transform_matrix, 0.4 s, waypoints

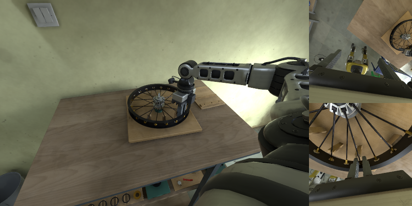R 380 -435 76, -7 10 -99, 16 -98 -11, 12. L 400 48 510, 0 0 -100, 0 -100 0, 110. Base. Head -39 39. Camera 106 -54 507, 60 -49 -63, -63 -77 0
right matrix: 0.985 0.157 -0.070 0.380 0.164 -0.982 0.098 -0.435 -0.054 -0.108 -0.993 0.076; gripper: 0.012
left matrix: 1.000 0.002 0.000 0.400 0.002 -1.000 -0.001 0.048 0.000 0.001 -1.000 0.510; gripper: 0.110
base: 0.000 0.000 0.000
head: -0.686 0.681

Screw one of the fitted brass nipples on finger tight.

right matrix: 0.999 0.037 0.008 0.381 0.035 -0.842 -0.539 -0.432 -0.013 0.539 -0.842 0.078
left matrix: 1.000 0.002 0.001 0.400 0.002 -1.000 -0.001 0.048 0.001 0.001 -1.000 0.510
head: -0.684 0.680
